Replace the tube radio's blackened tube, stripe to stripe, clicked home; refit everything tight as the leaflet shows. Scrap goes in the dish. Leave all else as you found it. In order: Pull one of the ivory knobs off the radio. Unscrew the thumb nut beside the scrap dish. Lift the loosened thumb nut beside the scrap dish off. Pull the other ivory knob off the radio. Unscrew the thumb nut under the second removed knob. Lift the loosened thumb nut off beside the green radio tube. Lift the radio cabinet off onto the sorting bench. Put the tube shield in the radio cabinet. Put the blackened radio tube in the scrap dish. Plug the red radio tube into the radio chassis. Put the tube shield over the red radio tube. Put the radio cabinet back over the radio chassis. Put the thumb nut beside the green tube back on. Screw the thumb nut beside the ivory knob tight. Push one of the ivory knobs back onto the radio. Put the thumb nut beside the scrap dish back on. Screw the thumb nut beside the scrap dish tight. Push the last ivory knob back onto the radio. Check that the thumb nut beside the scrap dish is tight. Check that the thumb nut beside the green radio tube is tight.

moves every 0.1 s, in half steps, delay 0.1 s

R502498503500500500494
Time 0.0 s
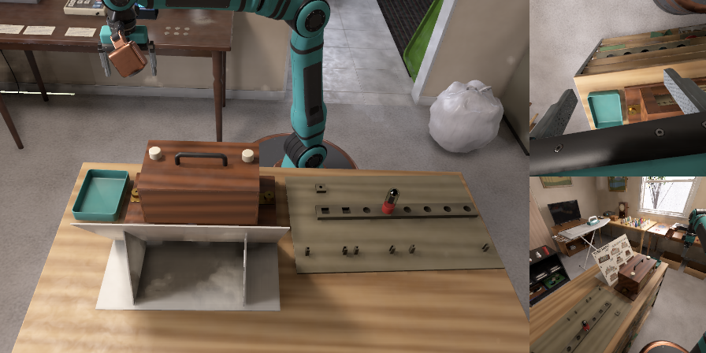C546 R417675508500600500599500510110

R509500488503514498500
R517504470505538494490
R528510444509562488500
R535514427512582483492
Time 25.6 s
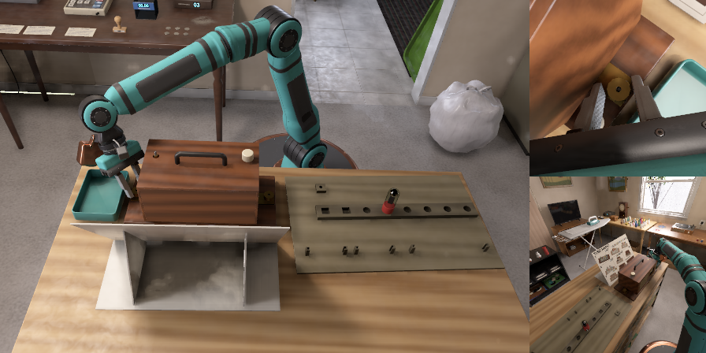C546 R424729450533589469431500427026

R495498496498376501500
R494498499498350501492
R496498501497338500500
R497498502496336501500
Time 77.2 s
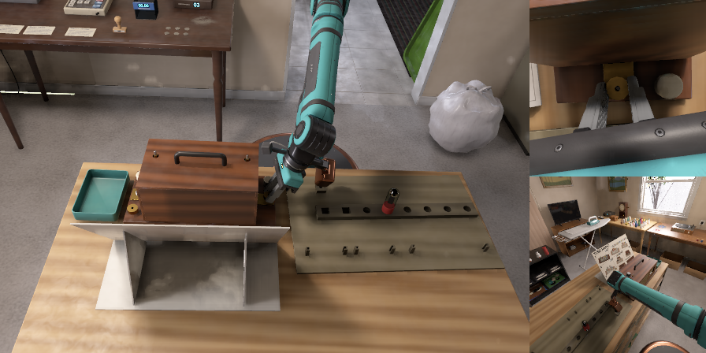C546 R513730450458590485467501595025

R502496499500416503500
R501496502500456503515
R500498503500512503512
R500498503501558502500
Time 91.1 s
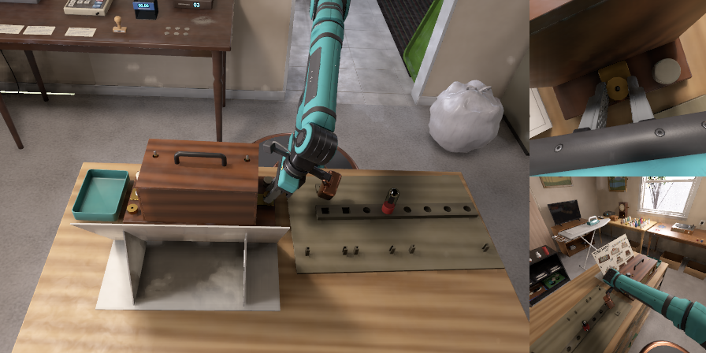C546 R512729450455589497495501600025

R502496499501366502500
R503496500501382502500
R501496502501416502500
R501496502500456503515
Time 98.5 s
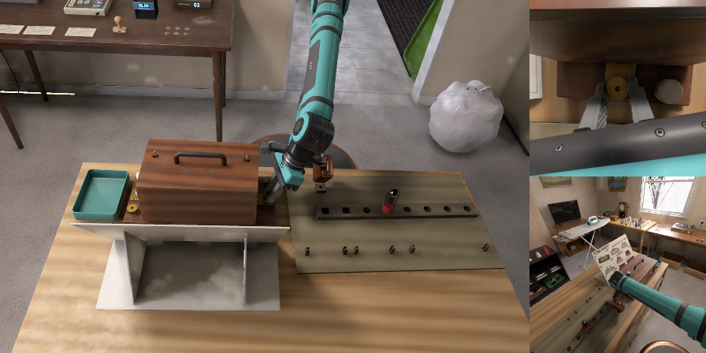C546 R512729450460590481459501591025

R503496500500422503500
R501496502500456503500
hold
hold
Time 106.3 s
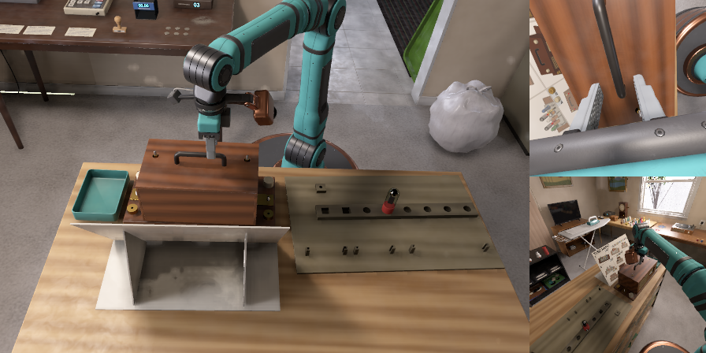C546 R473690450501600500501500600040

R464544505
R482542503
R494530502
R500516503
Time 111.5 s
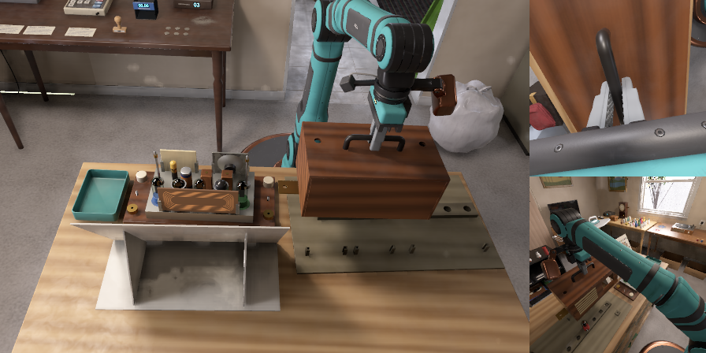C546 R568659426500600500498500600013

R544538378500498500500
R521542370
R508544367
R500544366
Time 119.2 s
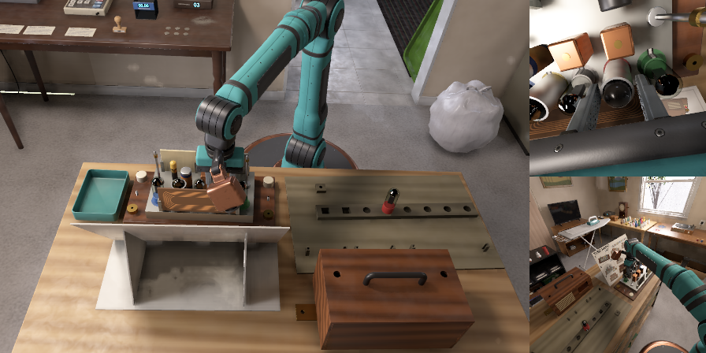C546 R482713440500600500600500499045

hold
hold
R501498502500500500494
hold
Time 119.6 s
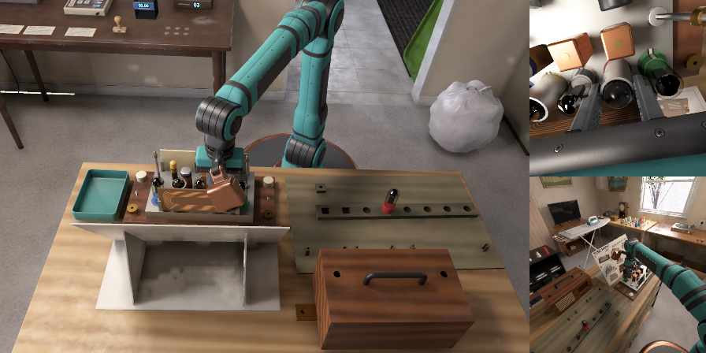C546 R481713440500600500600500499038

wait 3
R502478503
R502456503
R502436503
R502424503
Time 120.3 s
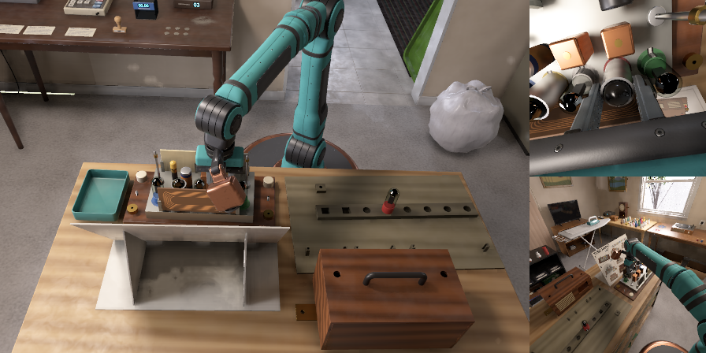C546 R481712440500600500600500499038

R501410502
R501398502
R501398502
R502408503
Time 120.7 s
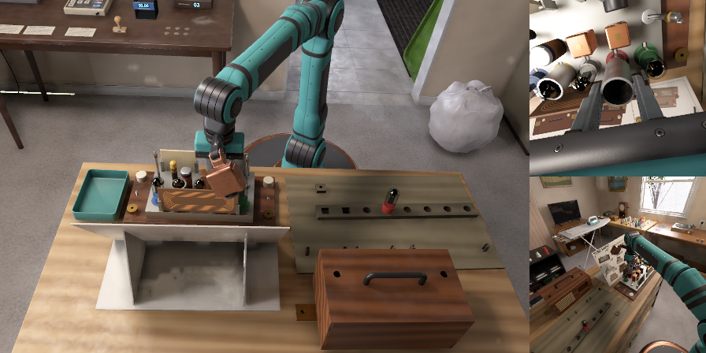C546 R481699440500600500600500499038

R502436503
hold
hold
hold
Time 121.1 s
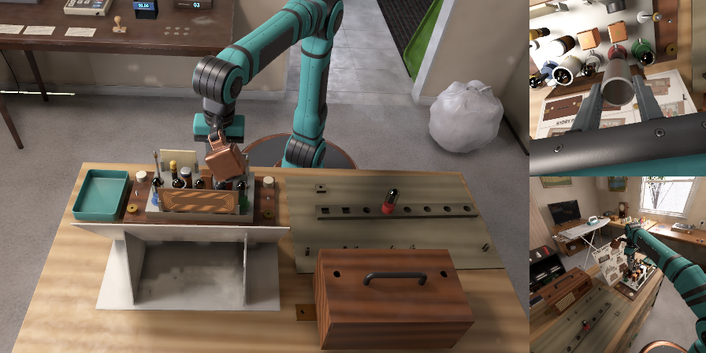C546 R482688440500600500600500499038

hold
hold
R526496495
R555498487
R592496476
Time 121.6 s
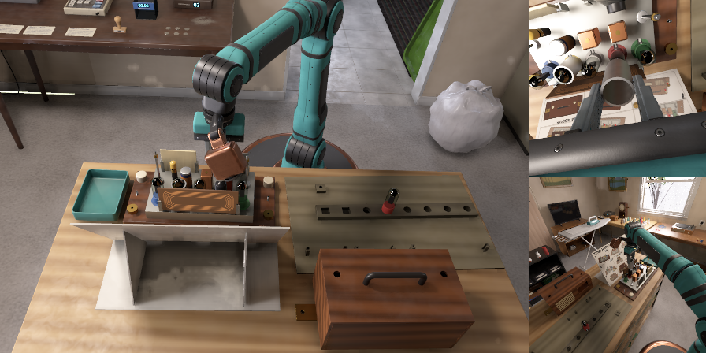C546 R483688440500600500600500499038

R619496469
R637496466
R644498463
R646498459
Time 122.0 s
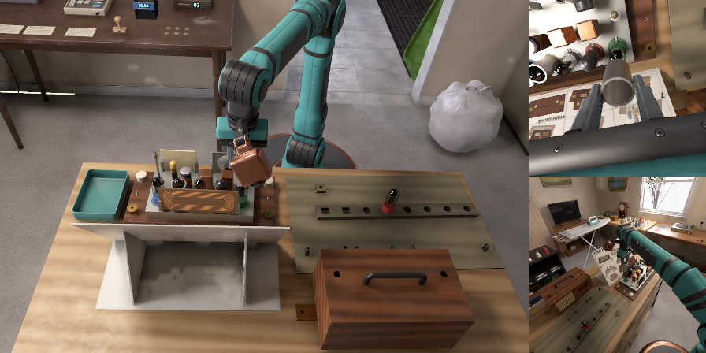C546 R497688436500600501600500499038

R644498453
R641498442
R636498431
R625500417
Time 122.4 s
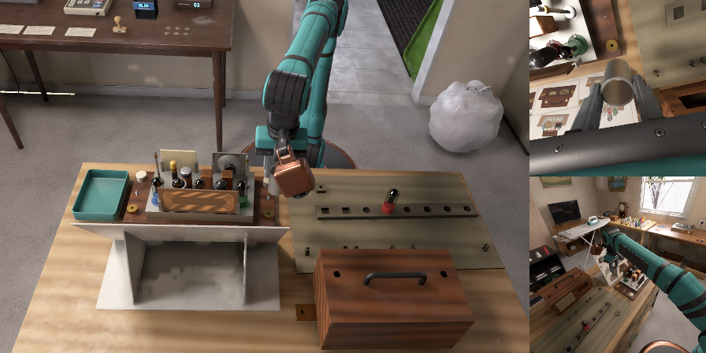C546 R518688429500600501600500499038

R617498406
R606498394
R599498384
R592500379
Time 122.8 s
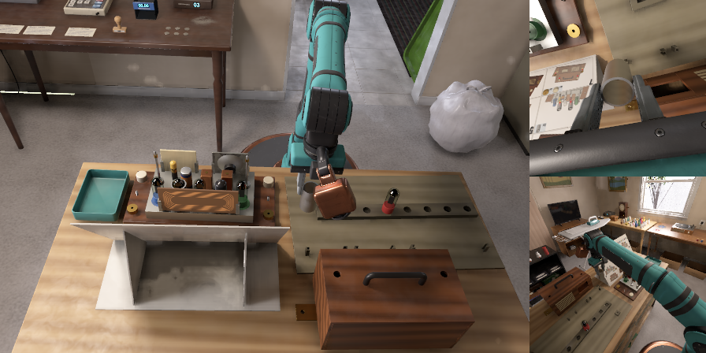C546 R536688416500600501600500499038

R588500377
R585498382
R578500390
R561508415
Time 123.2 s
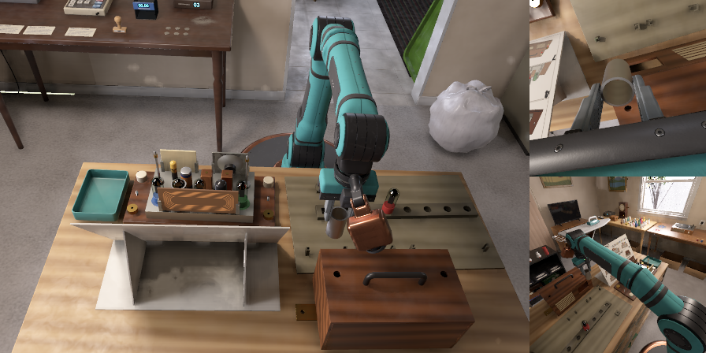C546 R550688397500600501600500499038

R543516441
R523526468
R512528486498500501514
R505524496498500501512
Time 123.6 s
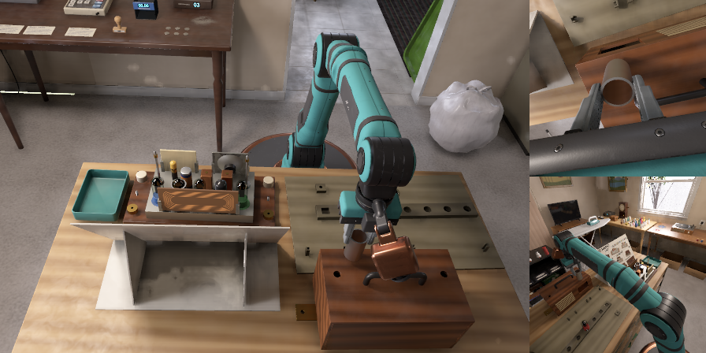C546 R557690386500600501600500499038

hold
hold
hold
hold
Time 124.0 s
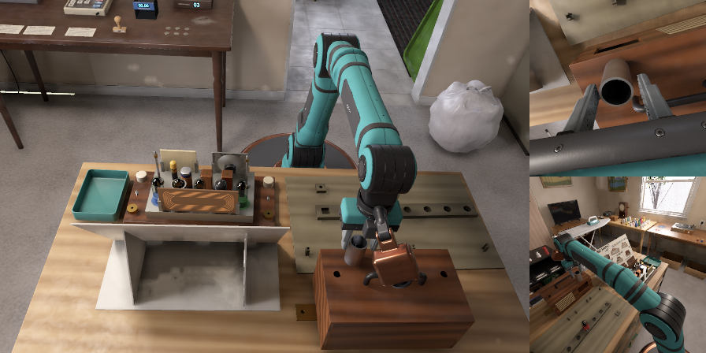C546 R558693385500600500600500499050

hold
hold
hold
R498496501
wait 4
R499472506
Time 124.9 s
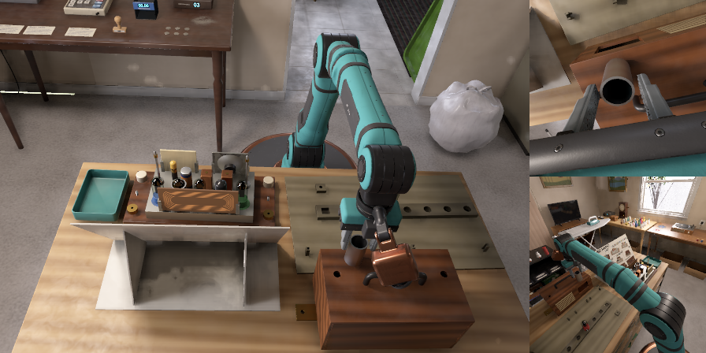C546 R558693385500600500600500499050

R494450512
R474444542
R452456576
R432474606
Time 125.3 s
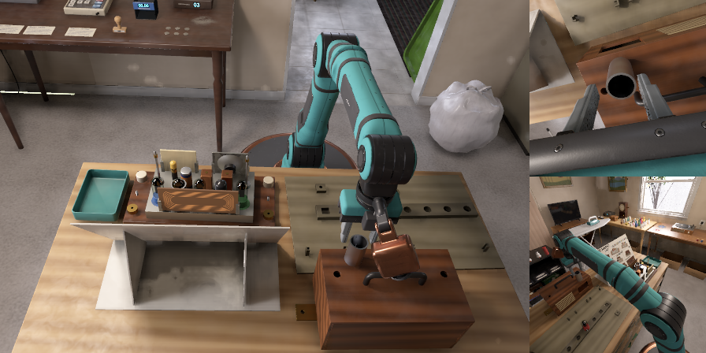C546 R556688387500600500600501499050

R421486621
R415494628
R414498626
R409500625
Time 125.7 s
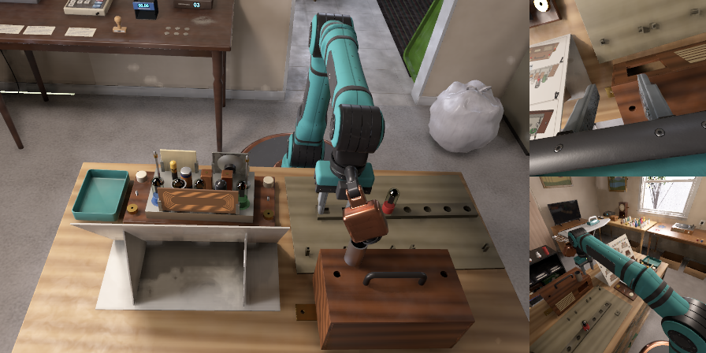C546 R544685405500600500600500499050

R401500618
R393498607
R383498597
R375498583
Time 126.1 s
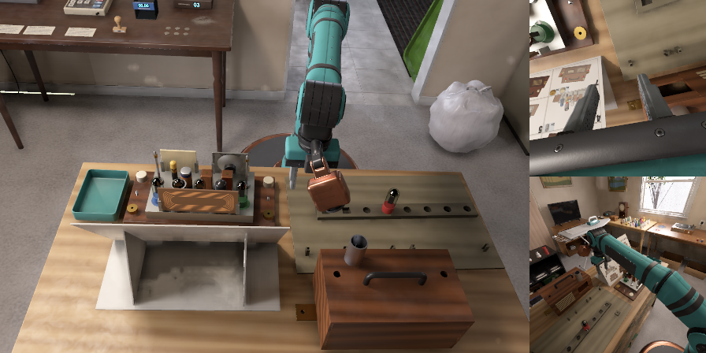C546 R527686423500600500600500499050

R366498572
R361498561
R357498552
R353498547
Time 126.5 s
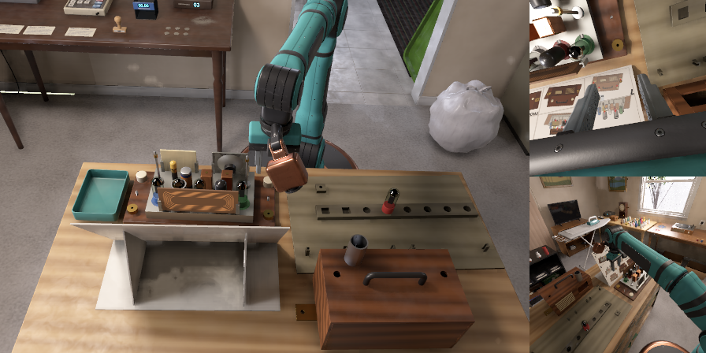C546 R509686432500600500600500499050

R355502543501500502494
R370524539
R392550533501500502496
R428568521
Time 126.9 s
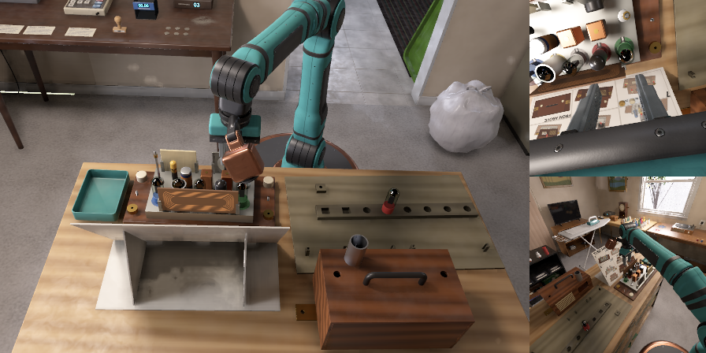C546 R486689439500600500600500499041

R461570511
R485550506
R496528505
R500510503
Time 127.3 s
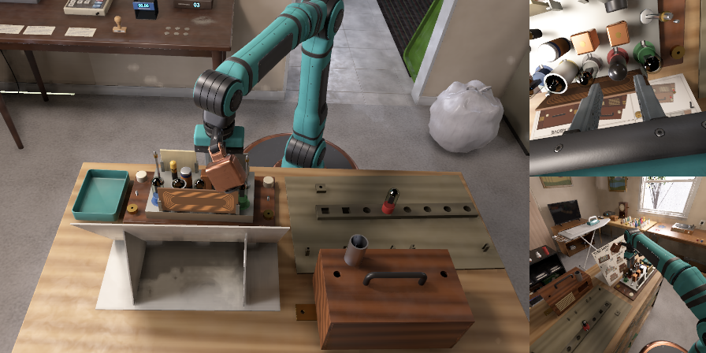C546 R481698440500600500600500499041

hold
hold
hold
hold
hold
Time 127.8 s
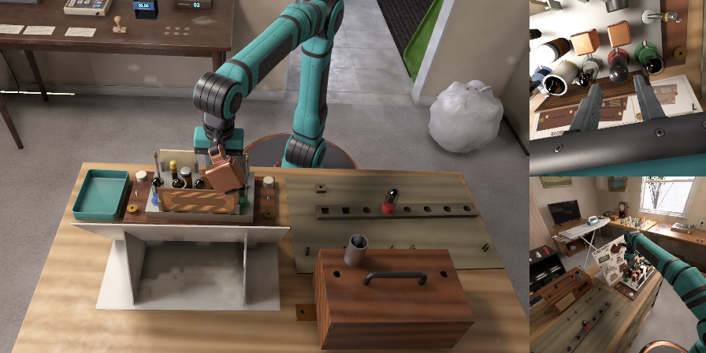C546 R481698440500600500600500499041

R502496503
R504496502
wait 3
R502498503
hold
hold
R501520502500500500503
R501544502
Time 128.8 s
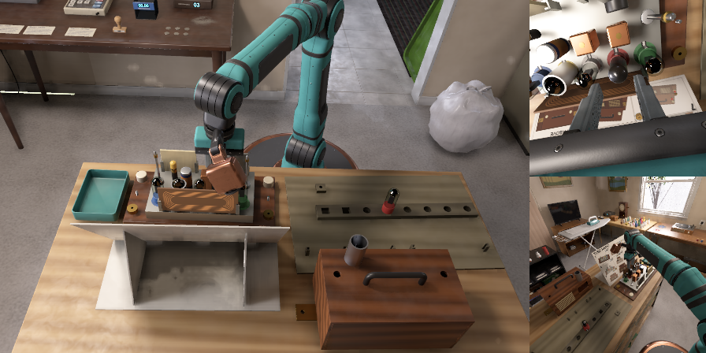C546 R481698440500600500600500499041

R501564502499500498496
R501570502
R501568502
R501560502
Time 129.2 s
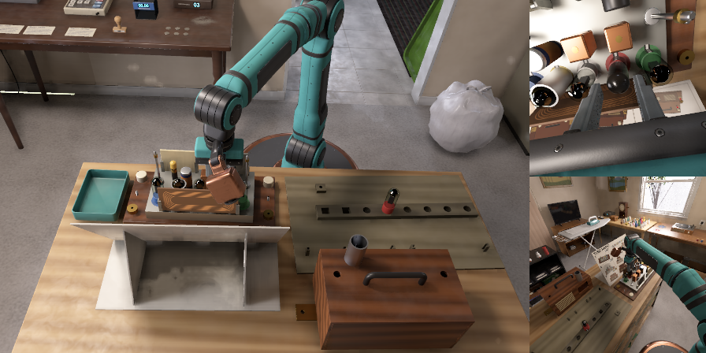C546 R481709440500600500600500499040

R501544502
hold
hold
R501500502498500501494
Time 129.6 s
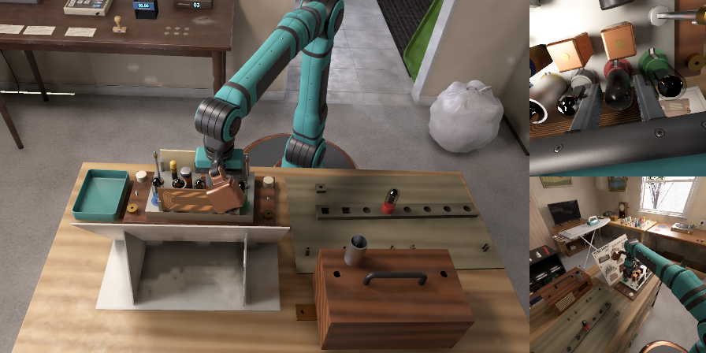C546 R481715440500600500600500499040

hold
hold
R504498502500500500494
hold
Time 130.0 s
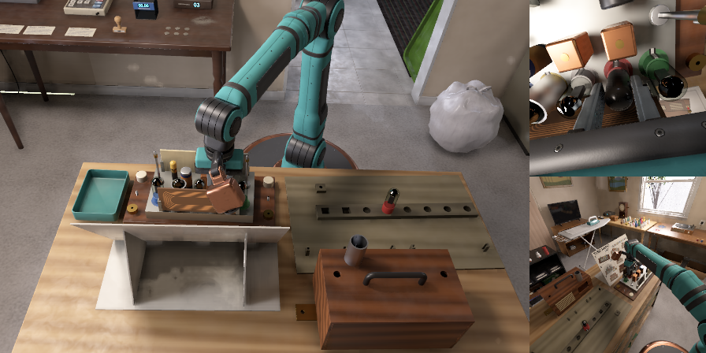C546 R481715440500600500600500499030

R501498502500500500494
hold
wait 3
R502488503
R501476502
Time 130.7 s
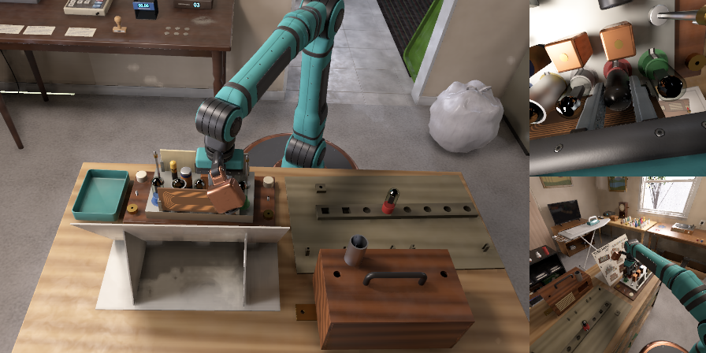C546 R481715440500600500600500499030

R501462502
R501446502
R501428502
R502406503
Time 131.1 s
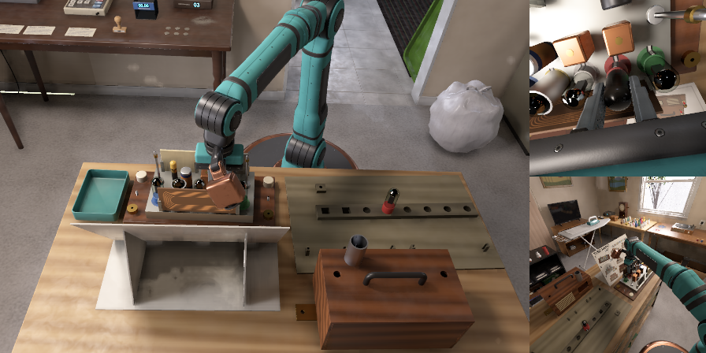C546 R481708440500600500600500499030

R502386503
R502380503
R502392503
R501410502
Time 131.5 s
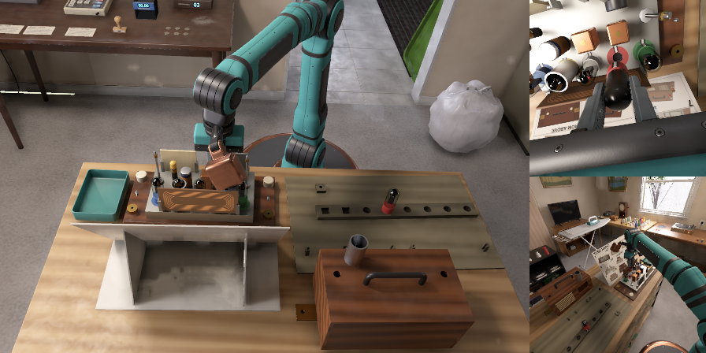C546 R481692440500600499600500499030

R501440502
hold
hold
hold
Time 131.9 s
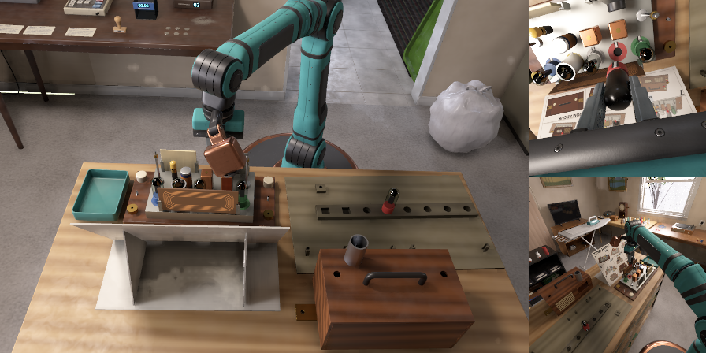C546 R481685440500600500600500499030

R502496503
hold
R498496504
R475494506496500501500
R444490509491500502500
R407486512486500501500
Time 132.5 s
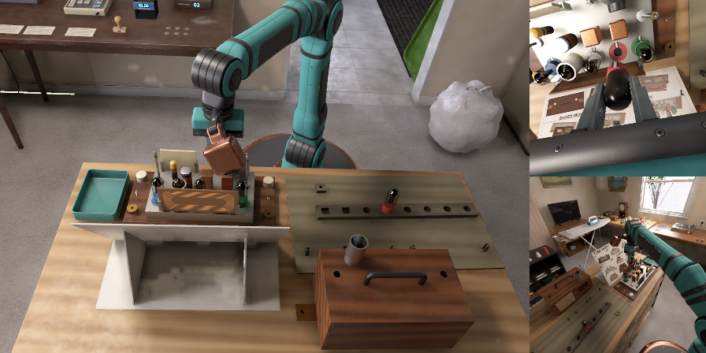C546 R480684440500600499600500499030

R378484516480500500500
R359482518478502501500
R350480519476502501500
R347478522474502502500
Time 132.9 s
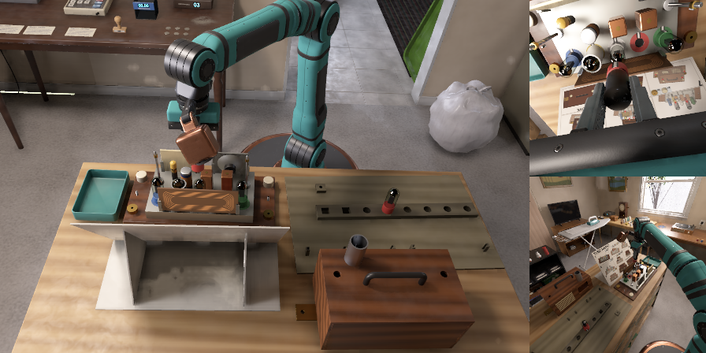C546 R462682442501599489600499499030

R346480520474500502500
R346488520474500502500
R348502521474500502500
R356530517472500503500
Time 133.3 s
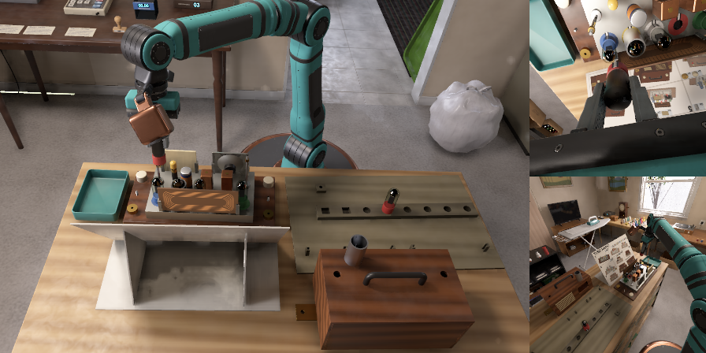C546 R439680445501597476600499499030

R368556516468500504500
R381582514467502502500
R391600514467502502500
R397608512467502502500
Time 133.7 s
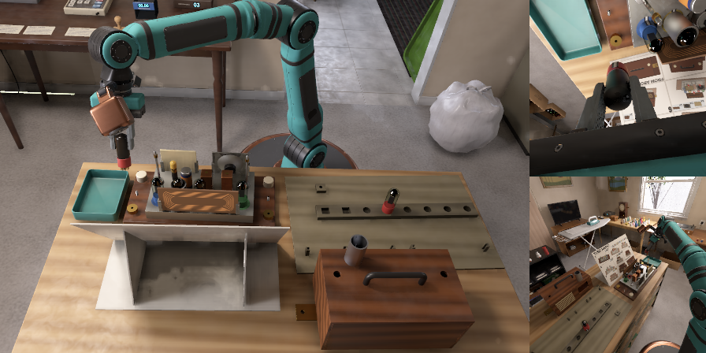C546 R418689447500592461600499499030

R404610512467502502500
R417596509471502501500
R434576509478500501500
R460546507486500501500
